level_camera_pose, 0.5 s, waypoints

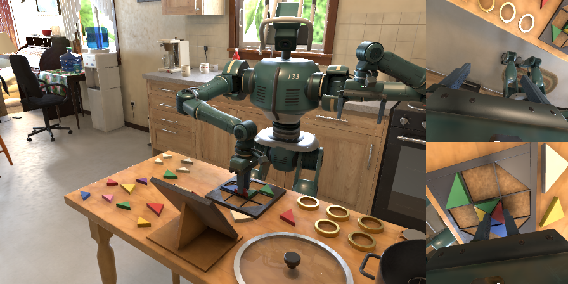R 102 550 979, 0 100 0, -61 0 -79, 28. L 477 308 1007, 0 100 0, -89 0 46, 110. Base. Camera 590, 0 36 93, 100 1 0
R526638495500600500439500421028 L619577502500600500411500546110 B500500500

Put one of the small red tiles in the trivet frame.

R526639495500600500439500421026
